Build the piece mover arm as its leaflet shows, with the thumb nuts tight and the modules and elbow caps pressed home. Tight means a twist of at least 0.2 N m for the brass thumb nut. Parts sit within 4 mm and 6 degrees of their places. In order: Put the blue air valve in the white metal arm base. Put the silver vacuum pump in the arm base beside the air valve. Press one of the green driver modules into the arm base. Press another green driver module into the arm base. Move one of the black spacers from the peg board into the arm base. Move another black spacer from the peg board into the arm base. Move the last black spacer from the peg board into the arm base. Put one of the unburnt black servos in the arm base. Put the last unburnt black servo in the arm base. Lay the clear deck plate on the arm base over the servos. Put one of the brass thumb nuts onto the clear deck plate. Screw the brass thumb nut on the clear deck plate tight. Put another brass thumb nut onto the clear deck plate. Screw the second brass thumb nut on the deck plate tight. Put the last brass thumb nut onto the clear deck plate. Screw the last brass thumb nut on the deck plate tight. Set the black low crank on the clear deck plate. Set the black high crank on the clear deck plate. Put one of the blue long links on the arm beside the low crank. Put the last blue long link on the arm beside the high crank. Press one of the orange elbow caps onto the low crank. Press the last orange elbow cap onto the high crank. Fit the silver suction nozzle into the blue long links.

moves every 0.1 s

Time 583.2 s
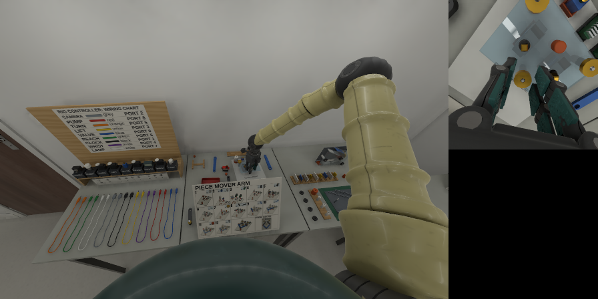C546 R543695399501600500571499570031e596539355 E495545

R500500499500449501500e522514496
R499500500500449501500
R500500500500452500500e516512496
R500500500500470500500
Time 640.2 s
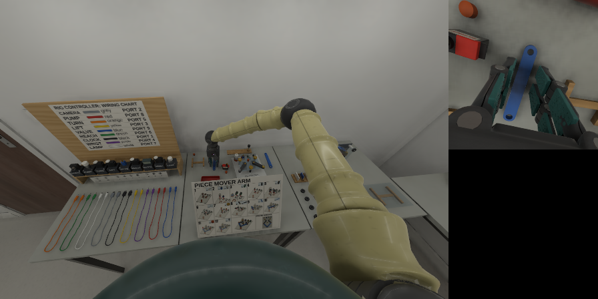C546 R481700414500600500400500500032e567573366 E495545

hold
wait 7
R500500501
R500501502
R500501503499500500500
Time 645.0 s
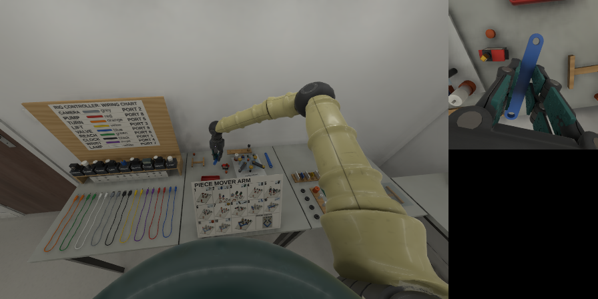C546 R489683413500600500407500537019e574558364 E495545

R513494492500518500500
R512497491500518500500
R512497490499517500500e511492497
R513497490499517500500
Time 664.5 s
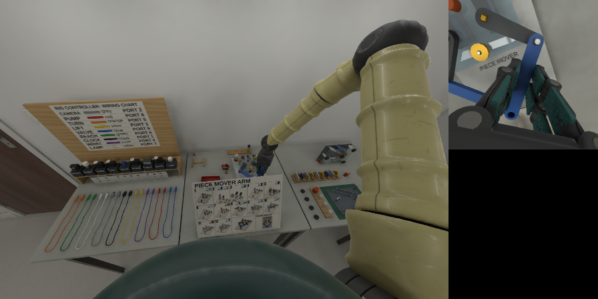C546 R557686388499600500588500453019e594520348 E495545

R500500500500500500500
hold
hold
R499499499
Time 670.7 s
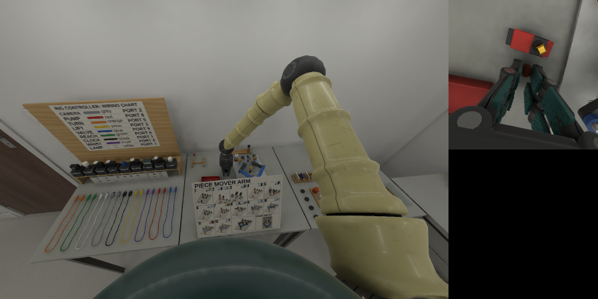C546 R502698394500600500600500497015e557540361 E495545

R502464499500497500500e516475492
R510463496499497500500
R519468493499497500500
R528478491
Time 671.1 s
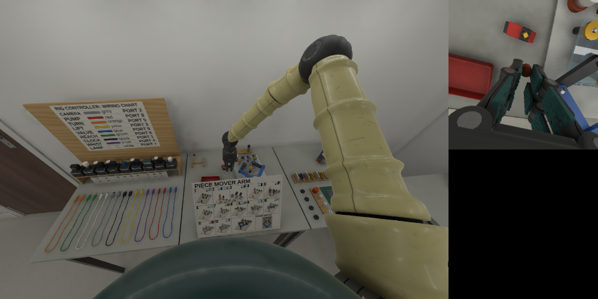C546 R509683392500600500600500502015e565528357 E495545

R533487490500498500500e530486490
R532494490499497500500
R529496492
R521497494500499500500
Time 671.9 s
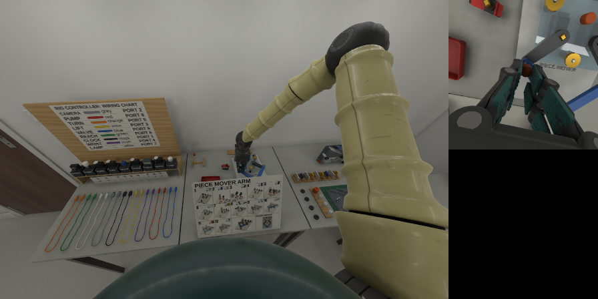C546 R524680388500600500600500506015e579522353 E495545

R500503500
hold
R499502500
hold
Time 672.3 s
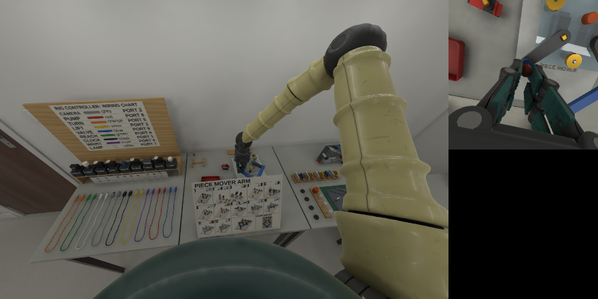C546 R524682388500600500600500506015e579522353 E495545

R499501500
hold
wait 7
R500501499
R500502499500501500500
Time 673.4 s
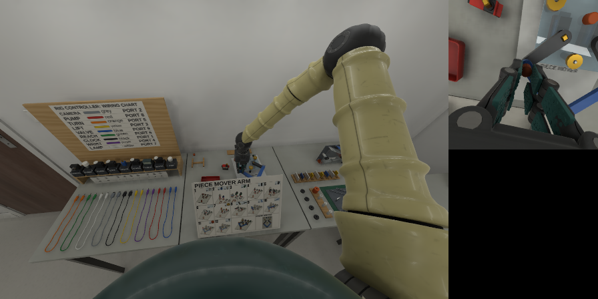C546 R524682388500600500600500506015e578522353 E495545

R500502499
R500501500
R500501500
R500501500
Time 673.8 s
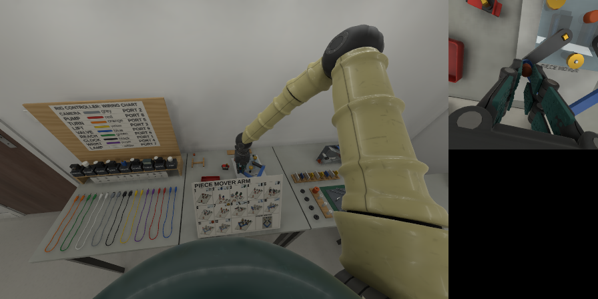C546 R524683388500600500600500505015e578523354 E495545

R500502500
R500502500
R499502500
R499503500
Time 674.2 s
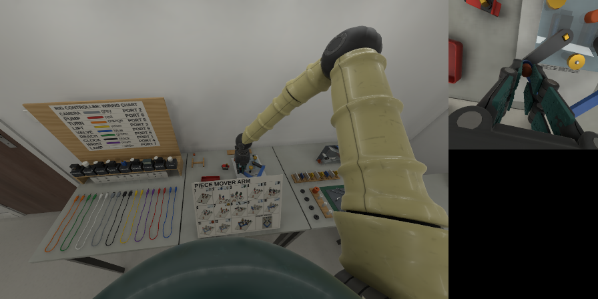C546 R524684388500600500600500505015e577524354 E495545

R499503499
R500502499
R500502499
R500503499
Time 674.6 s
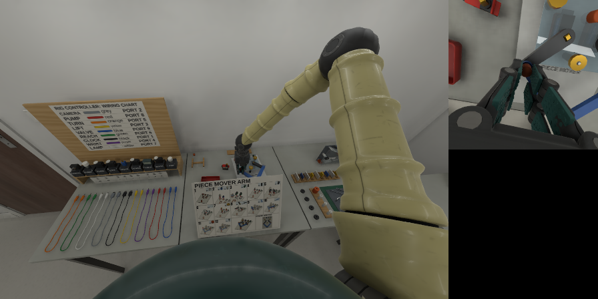C546 R524685388500600500600500505015e576524354 E495545

Re503504501
hold
hold
hold
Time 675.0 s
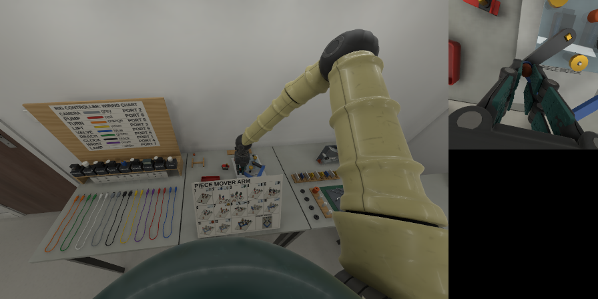C546 R524685388500600500600500505015e577525355 E495545

R499501500
R499504500
R499506500
R500508499
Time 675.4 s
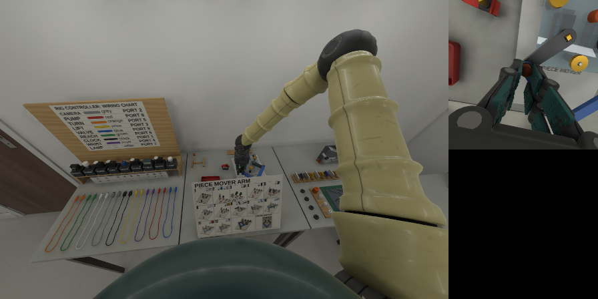C546 R524686388500600501600500505015e576525355 E495545

R500509499
hold
R501509499
R501510499
hold
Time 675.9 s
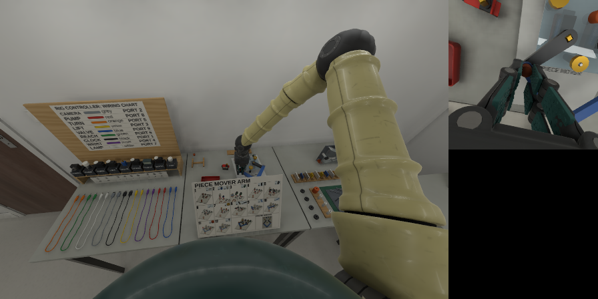C546 R524686388500600501600500505015e575525355 E495545

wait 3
R501511499
hold
hold
R501508499
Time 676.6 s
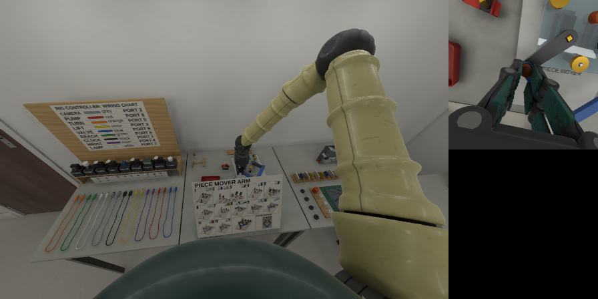C546 R524686389500600501600500505015e575525356 E495545

R501506500
R501504499
R501503499
hold
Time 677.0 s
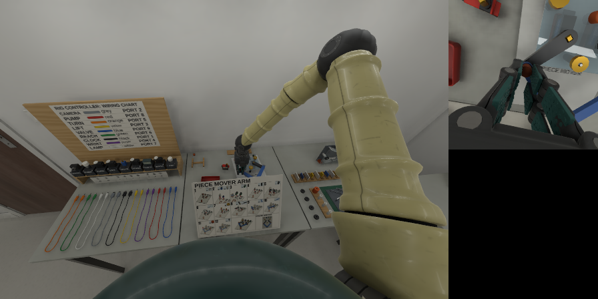C546 R524686388500600501600500505015e576525355 E495545

hold
hold
R501502498
R502502498
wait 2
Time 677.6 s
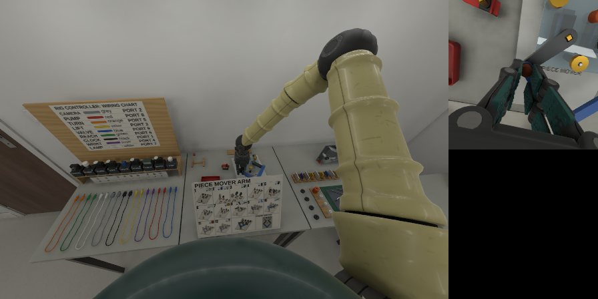C546 R524686388500600501600500505015e576525355 E495545

hold
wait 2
R501501499499500500515
R501500499499500500512
hold
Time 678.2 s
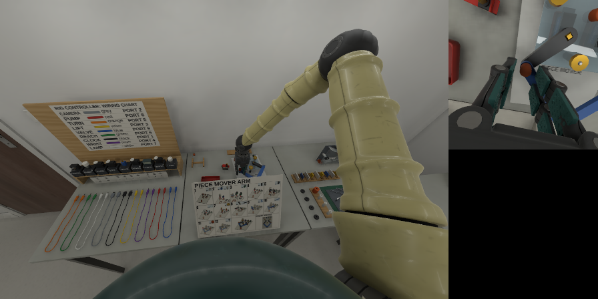C546 R525686388500600500600500505029e577525355 E495545

R500498500
R498490501
R495482504
R482483511e497496499
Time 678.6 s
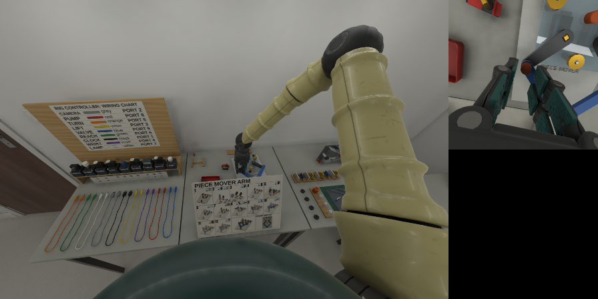C546 R524682388500600500600500505027e578522353 E495545

R469489518
R462497522500499499500e479512509
R459502524501499500500
R459504524501498500500
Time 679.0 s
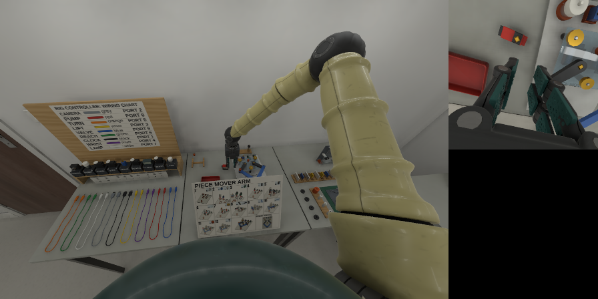C546 R508680397500600500600500506027e570527356 E495545

R459502524501498500500e474519509
R459502524501498501500
R459503523501498501500
R459502523502498500500
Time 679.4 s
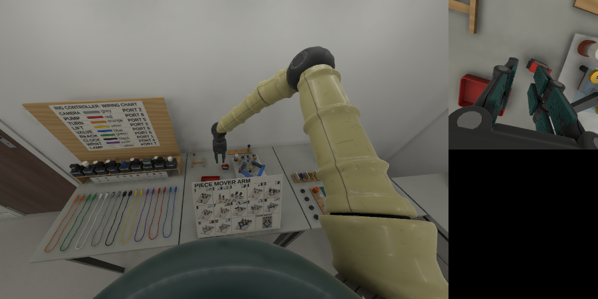C546 R490680408500600500600500509027e558535360 E495545

R459502522502498500500e472520506
R460502522502498501500
R462503522501498501500
R462502523501498500500
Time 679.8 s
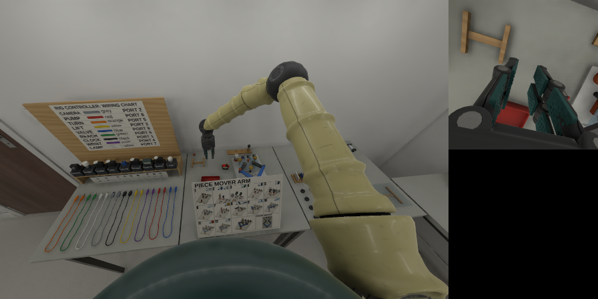C546 R474681416500600502599500512027e545545362 E495545

R460502524
R460502523501499500500e470527501
R461504522
R464512522
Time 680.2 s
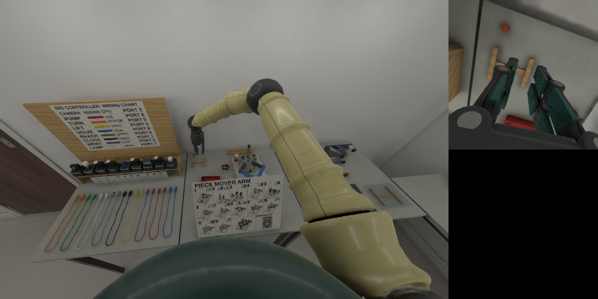C546 R455683427500600502599500514027e531557363 E495545

R467521520
R476526515
R486528509
R493523505e491525498
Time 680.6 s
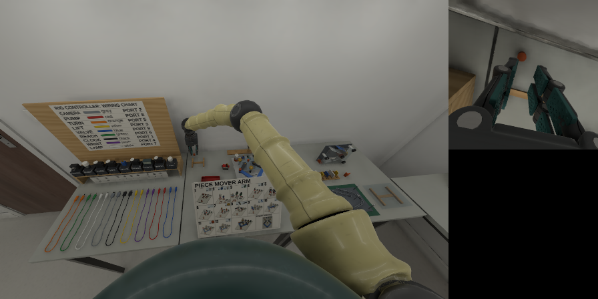C546 R444693434500600502599500514027e519574361 E495545

R496516503
R498509502
R499505500
R500503499
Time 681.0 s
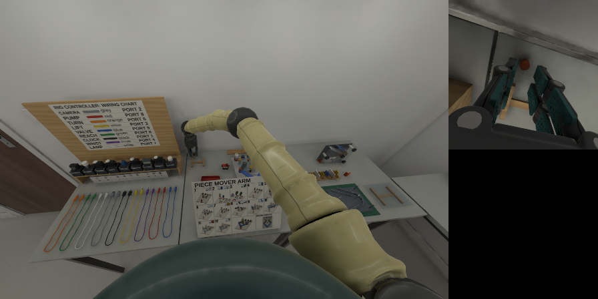C546 R443697435500600502599500514027e517579360 E495545

R500503499
R501502500
hold
R500500500
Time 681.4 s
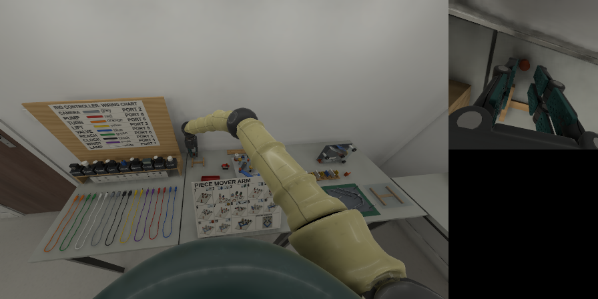C546 R443698434500600503599500514027e517580360 E495545

hold
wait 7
R500501500501500500500
R498502501
R497503501501500500500
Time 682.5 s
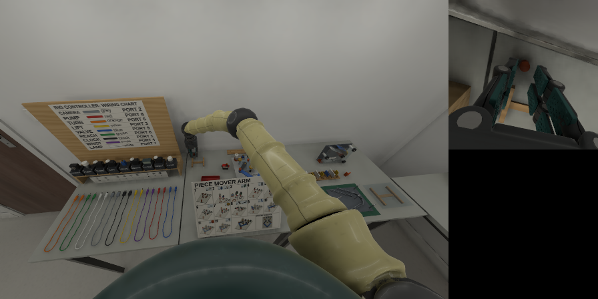C546 R442699435500600503599500514027e516580360 E495545

R499504501
R501505501
R501505500
R500504500
